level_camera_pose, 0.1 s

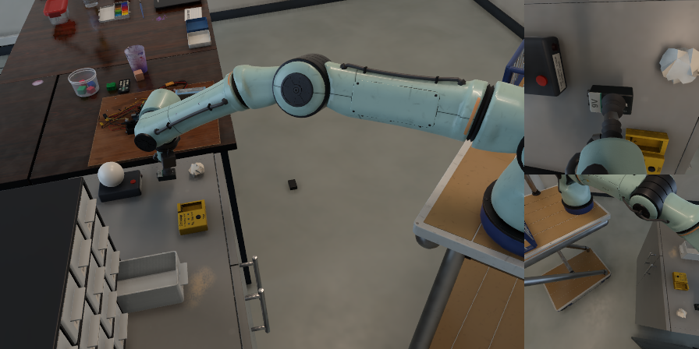R -318 806 939, -18 98 8, 91 13 39, 0. Camera 858, -6 66 74, 100 9 0
R420702485482598508591513539000

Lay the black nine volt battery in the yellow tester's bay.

R423697481486599507592511539000
